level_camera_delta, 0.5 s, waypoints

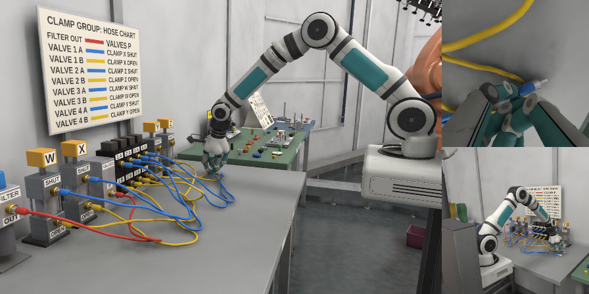R -33 365 1249, -16 95 27, 77 -5 64, 15, tips 0 -9 147, -20 6 93, 17 23 146, -5 8 147, 13 4 124. Base. Camera 393, 0 22 98, 100 -1 0

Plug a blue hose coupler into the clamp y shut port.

R500500500500500500508t500495498i500500500m500500500r495505500l500501499 B500500500
